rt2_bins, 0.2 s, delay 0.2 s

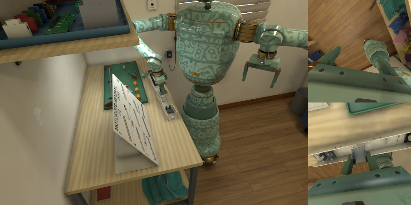R 393 -101 74, -14 11 -98, -64 -77 0, 39. L 310 384 247, 0 1 -100, 0 -100 -1, 110. Base. Camera 1182 462 735, -61 -50 -61, -59 80 -6

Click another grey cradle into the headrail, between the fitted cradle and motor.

0 129 128 122 128 128 128 187 128 128 128 128 128 128 0 128 128 128
